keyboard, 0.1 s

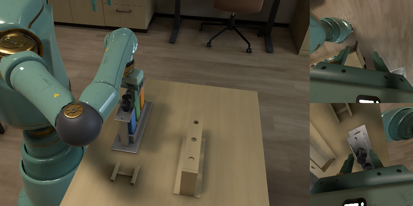R -95 604 703, 0 100 0, -94 0 35, 47. L -223 483 1184, -9 99 9, 71 0 70, 68. Base. Camera 776, 0 66 75, 100 0 0

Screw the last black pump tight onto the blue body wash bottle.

R> r12 q11
